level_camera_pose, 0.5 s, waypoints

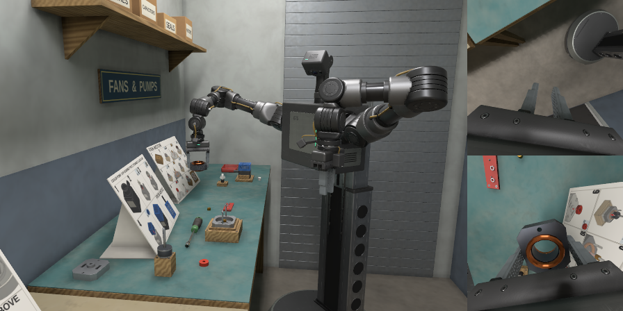R -175 382 1768, 0 100 0, -98 0 -20, 80. L 277 302 1053, 0 100 0, 71 0 70, 27. Base. Camera 1344, 0 19 98, 100 0 0
R456596692500600500402500480080 L569575513500600500571500570027 B500500500

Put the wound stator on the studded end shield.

R457595693500600500402500480070 B498500547
